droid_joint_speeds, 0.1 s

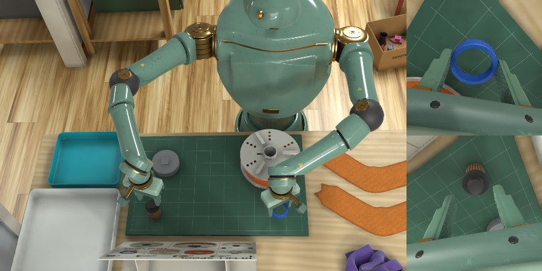R joints 116 45 -108 71 135 -105 71, 601 -354 135, 0 0 -100, -24 -97 0, 50. L joints 113 10 -115 75 133 -85 118, 564 45 62, 0 0 -100, 56 -83 0, 58. Torso joints 252. Base. Camera 1274 23 1571, -53 -14 -83, -12 99 -9

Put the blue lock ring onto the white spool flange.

[0.00, -0.01, 0.00, 0.00, 0.00, 0.00, 0.00, 0.55, 0.30, 0.11, -0.01, 0.35, 0.17, -0.05, 0.18, 0.56, 0.001, 0.000, 0.000, 0.00]
